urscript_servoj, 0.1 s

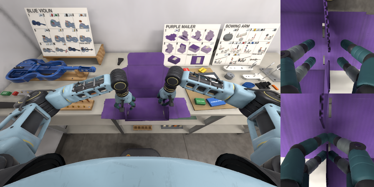R joints 66 46 -79 113 72 -90 -26, 418 -147 32, 0 0 -100, -3 100 0, 0, tips 19 -5 131, 19 6 132, -19 7 130, -19 -6 130. L joints 61 35 -74 117 68 -99 -13, 383 84 45, 0 0 -100, -2 100 0, 43, tips 19 30 131, 19 -29 131, -19 -30 131, -19 27 131. Torso joints 701. Base. Head 0 55. Camera 125 0 540, 57 0 -82, 0 -100 0
servoj([1.1590, 0.7966, -1.3838, 1.9738, 1.2601, -1.5790, -0.4505]) # right
rq_move(255) # right
set_thumb([0.019, -0.005, 0.131]) # right
set_index([0.019, 0.006, 0.132]) # right
set_middle([-0.019, 0.007, 0.130]) # right
set_ring([-0.019, -0.006, 0.130]) # right
servoj([1.0603, 0.6141, -1.2859, 2.0344, 1.1873, -1.7253, -0.2197]) # left
rq_move(156) # left
set_thumb([0.019, 0.030, 0.131]) # left
set_index([0.019, -0.029, 0.131]) # left
set_middle([-0.019, -0.030, 0.131]) # left
set_ring([-0.019, 0.027, 0.131]) # left
set_torso([0.701])
set_base([0.000, 0.000, 0.0000])
set_head([0.0014, 0.9591])

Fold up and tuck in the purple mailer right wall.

servoj([1.1577, 0.7952, -1.3848, 1.9700, 1.2604, -1.5780, -0.4524]) # right
set_thumb([0.019, 0.007, 0.124]) # right
set_index([0.019, -0.013, 0.121]) # right
set_middle([-0.019, -0.008, 0.122]) # right
set_ring([-0.019, 0.010, 0.122]) # right
rq_move(205) # left
set_thumb([0.019, 0.018, 0.131]) # left
set_index([0.019, -0.017, 0.131]) # left
set_middle([-0.019, -0.018, 0.131]) # left
set_ring([-0.019, 0.015, 0.131]) # left
set_base([0.000, 0.000, -0.0005])
